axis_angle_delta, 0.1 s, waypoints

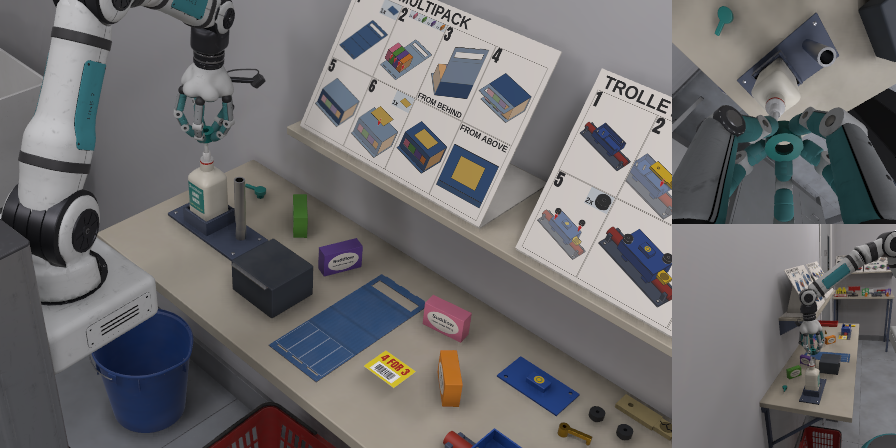R 542 205 239, -8 4 -100, -99 8 8, 29, tips 0 -23 145, 21 -8 146, 14 18 146, -13 18 146, -21 -8 146. Base. Camera -532 -1069 1238, 61 52 -59, 67 -74 4

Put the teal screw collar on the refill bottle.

position: 0.6 0.7 -0.3; rotation: 0.28 -0.08 0.96 5.2; gripper: 1.4; thumb: 0.0 0.9 -0.4; index: -1.1 0.3 -0.5; middle: -0.7 -0.9 -0.5; ring: 0.7 -1.0 -0.6; little: 1.2 0.3 -0.6
base: 0.1 0.0 0.0
